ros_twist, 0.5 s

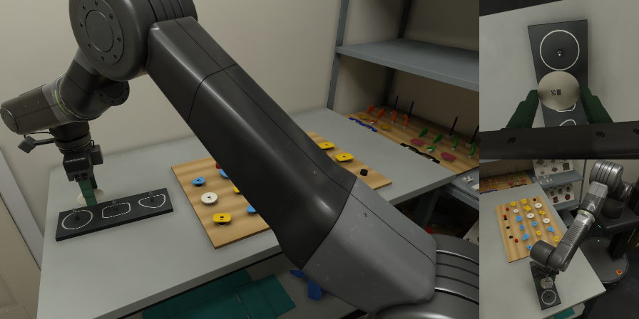R 635 368 85, 0 0 -100, 100 -1 0, 57. Base. Camera -32 250 519, 80 -31 -52, -37 -93 -2

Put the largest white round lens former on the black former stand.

twist: {linear: {x: 0.014, y: 0.086, z: -0.023}, angular: {x: 0.00, y: 0.00, z: 0.00}}
gripper: {position: 0.053}
cmd_vel: {linear: {x: 0.000, y: 0.000}, angular: {z: 0.000}}
